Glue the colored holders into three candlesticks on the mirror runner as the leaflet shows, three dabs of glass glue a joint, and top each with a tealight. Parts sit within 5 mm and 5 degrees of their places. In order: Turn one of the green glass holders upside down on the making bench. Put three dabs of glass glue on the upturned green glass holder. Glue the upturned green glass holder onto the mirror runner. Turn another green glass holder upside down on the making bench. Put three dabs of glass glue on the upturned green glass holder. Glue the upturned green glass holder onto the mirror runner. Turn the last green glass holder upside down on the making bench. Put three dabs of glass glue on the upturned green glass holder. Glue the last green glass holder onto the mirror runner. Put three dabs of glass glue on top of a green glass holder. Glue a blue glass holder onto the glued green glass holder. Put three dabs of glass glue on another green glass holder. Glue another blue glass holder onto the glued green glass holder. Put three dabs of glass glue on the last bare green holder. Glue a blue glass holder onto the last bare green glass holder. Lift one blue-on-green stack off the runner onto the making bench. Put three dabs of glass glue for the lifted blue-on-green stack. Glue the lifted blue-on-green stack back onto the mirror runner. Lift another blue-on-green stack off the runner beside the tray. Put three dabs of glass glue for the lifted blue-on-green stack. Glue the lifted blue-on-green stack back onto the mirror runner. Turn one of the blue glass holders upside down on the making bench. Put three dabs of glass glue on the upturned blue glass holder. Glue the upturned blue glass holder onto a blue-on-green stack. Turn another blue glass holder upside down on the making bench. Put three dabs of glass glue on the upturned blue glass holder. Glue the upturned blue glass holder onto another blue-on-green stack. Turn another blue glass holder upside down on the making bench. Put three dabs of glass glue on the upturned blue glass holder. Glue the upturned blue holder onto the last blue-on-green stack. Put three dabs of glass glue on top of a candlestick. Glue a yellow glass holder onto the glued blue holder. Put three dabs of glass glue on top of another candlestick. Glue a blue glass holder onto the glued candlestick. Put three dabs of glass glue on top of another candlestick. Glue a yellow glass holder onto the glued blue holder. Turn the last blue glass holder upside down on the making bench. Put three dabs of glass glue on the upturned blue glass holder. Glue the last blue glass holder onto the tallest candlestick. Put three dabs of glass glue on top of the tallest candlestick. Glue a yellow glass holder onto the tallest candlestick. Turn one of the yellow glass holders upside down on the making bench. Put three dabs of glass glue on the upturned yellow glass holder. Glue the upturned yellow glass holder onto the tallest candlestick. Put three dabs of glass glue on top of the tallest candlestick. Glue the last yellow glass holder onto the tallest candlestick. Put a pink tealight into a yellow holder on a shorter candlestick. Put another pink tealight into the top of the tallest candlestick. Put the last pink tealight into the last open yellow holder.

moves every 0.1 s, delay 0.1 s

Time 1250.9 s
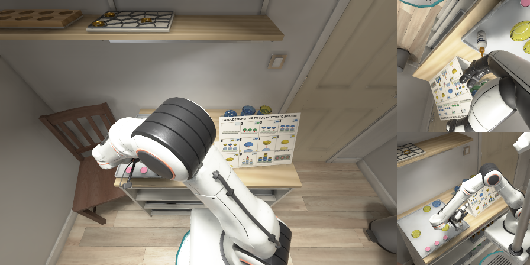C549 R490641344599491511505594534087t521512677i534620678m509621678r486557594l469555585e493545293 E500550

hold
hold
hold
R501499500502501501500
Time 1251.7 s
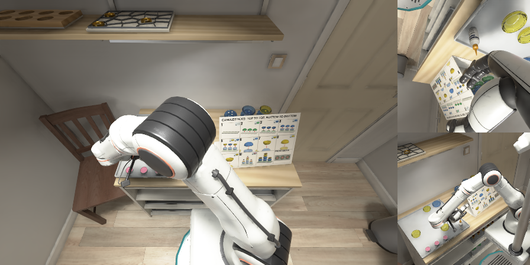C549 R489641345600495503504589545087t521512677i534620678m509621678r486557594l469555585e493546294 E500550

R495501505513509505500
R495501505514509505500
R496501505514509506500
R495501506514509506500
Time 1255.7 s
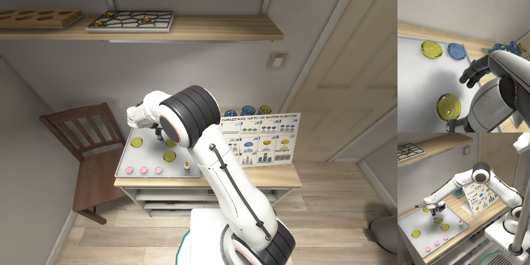C549 R459679402500600500569499572087t521512677i534620678m509621678r486557594l469555585e496554314 E500550

R500514499
R501510498
R501505498
R501502498
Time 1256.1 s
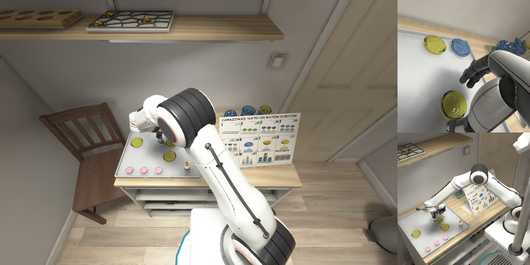C549 R459685402500600501569499572087t521512677i534620678m509621678r486557594l469555585e495556315 E500550

R501500499
hold
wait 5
R502501498
R503505497
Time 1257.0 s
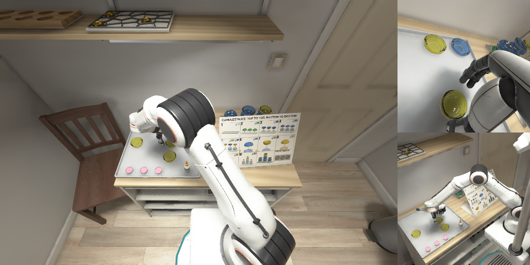C549 R459686402500600501569499572087t521512677i534620678m509621678r486557594l469555585e494557316 E500550

R504508497
R504510498
R503511499500501500500
R502511499
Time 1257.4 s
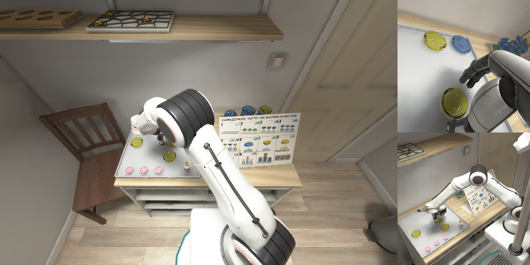C549 R460689401500600501569499572087t521512677i534620678m509621678r486557594l469555585e494558316 E500550

R500509499
R500507499
R501505499
hold
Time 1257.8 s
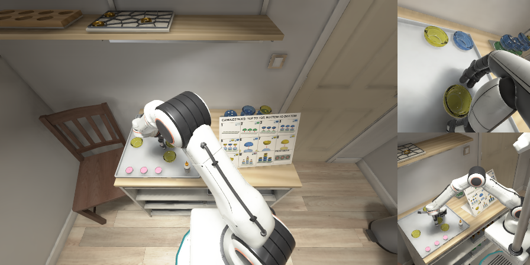C549 R460694401501600500570499572087t521512677i534620678m509621678r486557594l469555585e492560318 E500550

R501500499
hold
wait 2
Rt500507500i500495500m500495500
hold
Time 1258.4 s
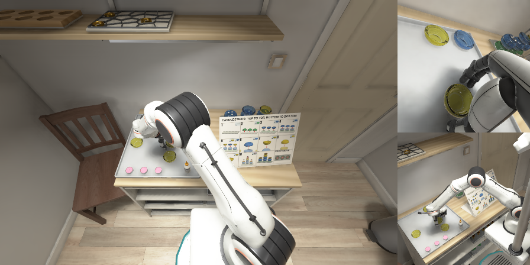C549 R460695401500600501570499572086t521513677i534620678m509621678r486557594l469555585e492561318 E500550

Rt500507500i500495500m500495500
Rt500504500i500495500m500495500
Rt500504500i500495500m500495500
Rt500498500i500495500m500495500
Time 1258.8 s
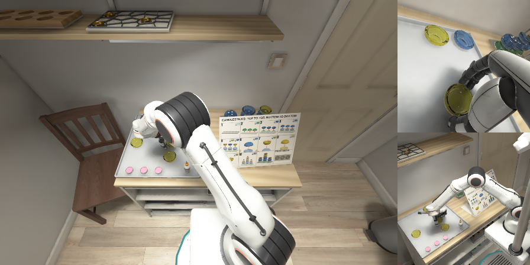C549 R460695401500600501570499572072t521520677i534613678m509613678r486557594l469555585e492561318 E500550

Rt500500499i500499500m499500500
Rt500506500i499498500m500499500r500500499l501500499
Rt501513499i499497499m500498499r500500496l501501496
Rt501514499i499495499m500495499
Rt501512499m500494499r500500496l501501496
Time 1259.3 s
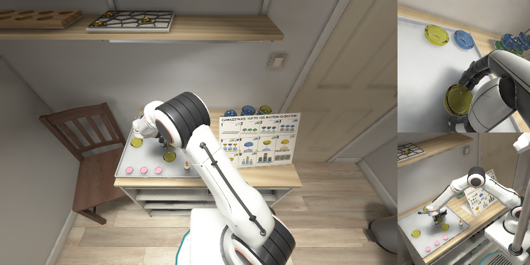C549 R460695401500600501570499572070t521521677i533612678m509612678r486557592l470556583e492561318 E500550

Rt500512499i500492500m500493499r500500496l501501496
Rr500501496
Rr500501496l500501497
Rt501513499i499493499r500501496l500501497
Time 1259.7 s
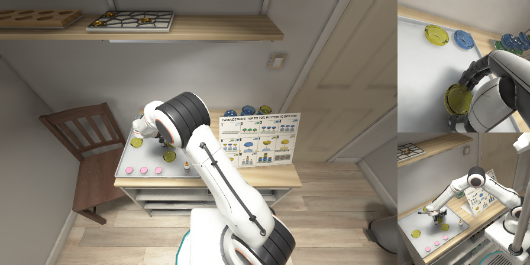C549 R460695401500600500570499572069t521521677i534612678m509611678r486558586l470557578e492561318 E500550

hold
Rr500501496l500501497
hold
R501498500
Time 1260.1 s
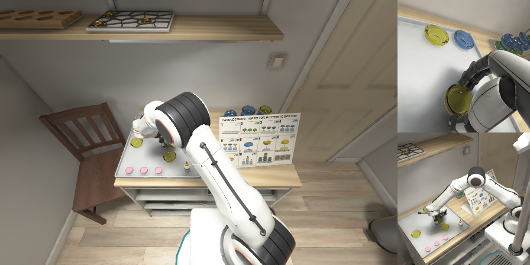C549 R460695401500600500570499572069t521521677i534612678m509611678r486558582l470558574e492561318 E500550

R501495499r499502498l500501499
R501491499
R501485499
R500481499
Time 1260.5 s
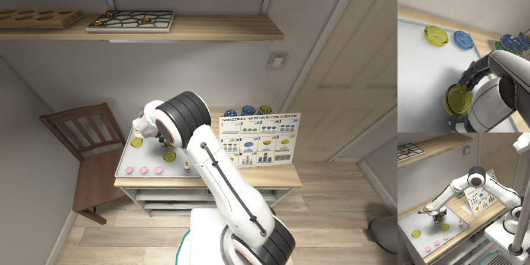C549 R460693401500600500570499572069t521521677i534612678m509611678r485560580l469560572e493560318 E500550

R503479500
R509479503
R518481509500499500500
R526485514
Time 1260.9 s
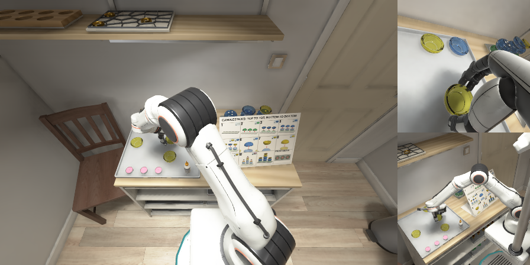C549 R461685402500600501570499572069t521521677i534611678m509611678r485560579l469560572e496556315 E500550

R532487517
R536488519
R538488520500499500500
R538487521
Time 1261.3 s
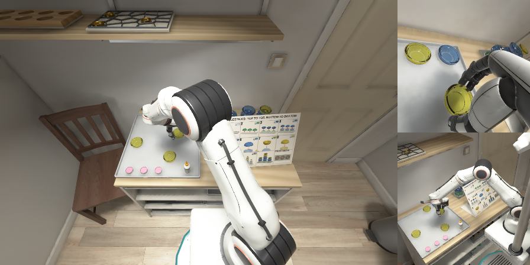C549 R474680409500600500569500572069t521521677i534611678m509611678r485560579l469560572e503552317 E500550

R538487521
R538487521501499499500
R539487521
R538488520501499500500
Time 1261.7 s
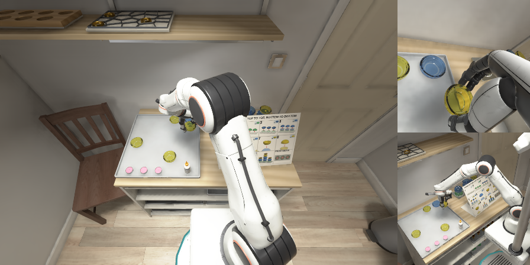C549 R490675419500600500568500574069t521521677i534611678m509611678r485560579l469560572e512549318 E500550

R537488520
R538488519
R538489518
R538490519501499500500
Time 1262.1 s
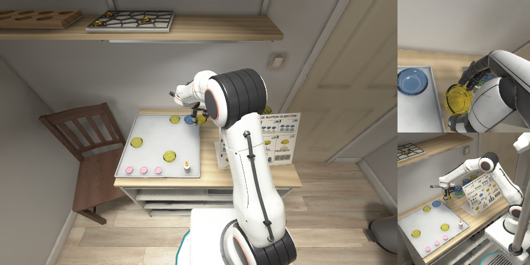C549 R507670428500600500567500574069t521521677i534611678m509611678r485560579l469560572e519548320 E500550

R539489520
R539489520
R538491519501499499500
R539494518
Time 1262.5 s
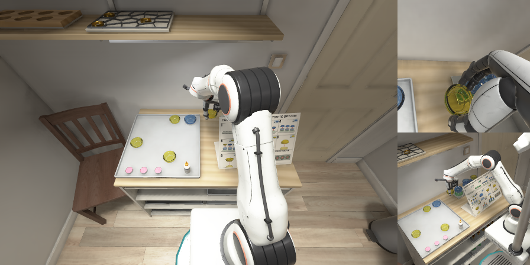C549 R523666437500600500566500575069t521521677i534611678m509611678r485560579l469560572e526548323 E500550

R539497515
R542499514501500500500
R541501512501499500500
R538500511
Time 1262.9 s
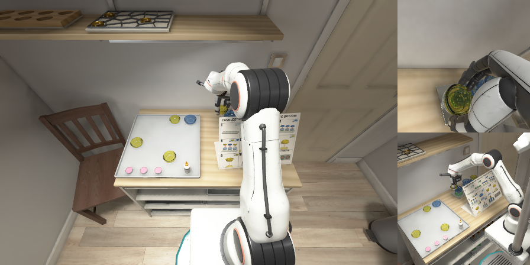C549 R541665444500600500565500576069t521521677i534611678m509611678r485560579l469560572e533550326 E500550

R531501508t502513499m499494499
R522505505
R512508503
R504509501
